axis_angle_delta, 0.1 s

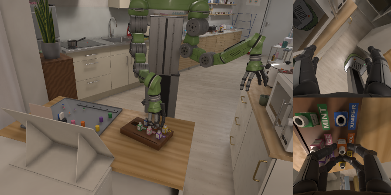R 565 -33 62, 9 17 -98, -85 52 1, 21, tips 19 -19 146, 18 19 146, -18 9 145, -18 -6 144. L 391 510 253, 15 15 -98, 46 -89 -6, 126, tips 18 74 147, 18 -74 147, -18 -74 147, -18 74 147. Base. Camera 1491 -75 672, -90 -3 -43, -5 100 4

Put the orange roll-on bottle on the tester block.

right position: 0.0 0.0 0.0; rotation: 0.62 -0.78 0.00 0.1; gripper: 2.9; thumb: 0.0 -0.5 0.0; index: 0.0 0.5 0.0; middle: 0.0 0.9 0.1; ring: 0.0 -1.1 0.1
left position: 0.0 0.0 0.0; rotation: 1.00 -0.02 -0.01 0.1
base: 0.0 0.0 0.0
